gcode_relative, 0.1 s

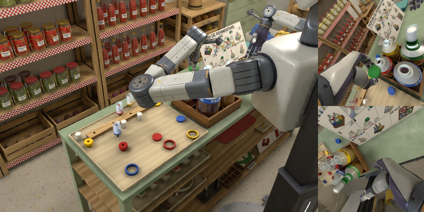R 576 -223 269, -58 75 -33, 37 -13 -92, 96, tips 15 -12 123, 21 106 124, 4 106 125, -13 107 122, -28 104 102. L 499 161 287, 0 0 -100, -94 34 0, 37, tips 15 -19 124, 25 -72 126, 6 -69 125, -10 -43 56, -22 -42 51. Base. Camera -549 753 963, 74 -30 -61, -37 -93 0

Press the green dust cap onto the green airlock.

T2 G91 G1 X-2.3 Y-18.1 Z6.4 A0.0 B0.0 C0.0 S21.7
T2 M100 (index) -1.0 1.4 -1.0
